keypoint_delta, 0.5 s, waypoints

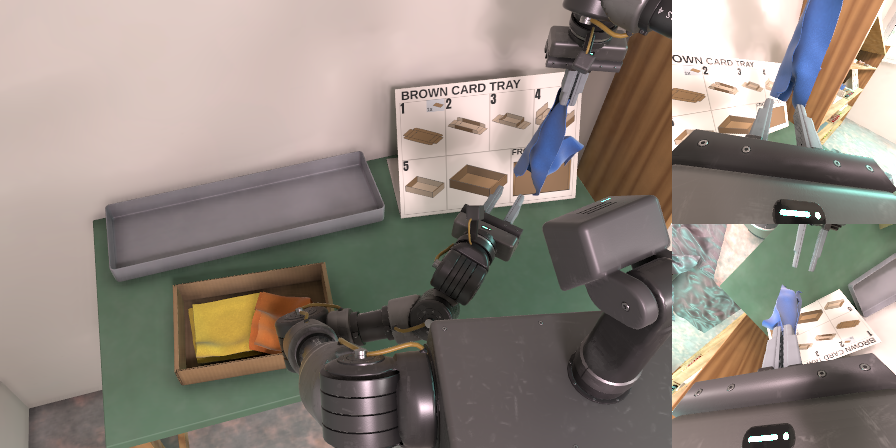R 372 737 829, 0 100 0, -99 0 14, 2. L 298 926 768, 54 2 84, 84 0 -54, 30. Base. Camera 1203, -2 79 61, 100 2 0

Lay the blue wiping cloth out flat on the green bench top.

R499499500496501500505501499 L515498522500503501492504505 B500500500
